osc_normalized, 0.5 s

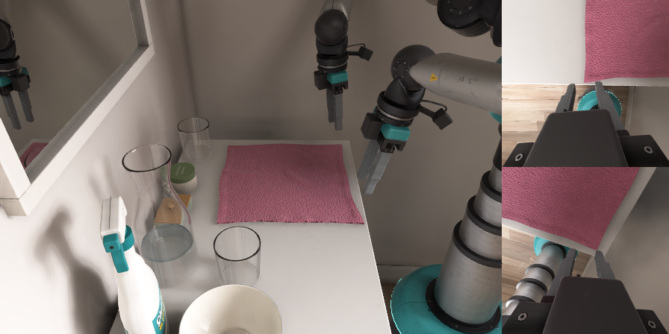R 178 -363 97, -9 7 -99, -49 -87 -2, 32. L 339 -155 114, 14 -15 -98, -62 -78 3, 32. Camera 882 180 585, -51 -64 -58, -76 65 -4

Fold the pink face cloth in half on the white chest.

[-0.105, 0.016, -0.372, 0.037, 0.088, -0.380, 0.20, -0.062, -0.142, -0.471, -0.090, -0.147, -0.497, 0.19]
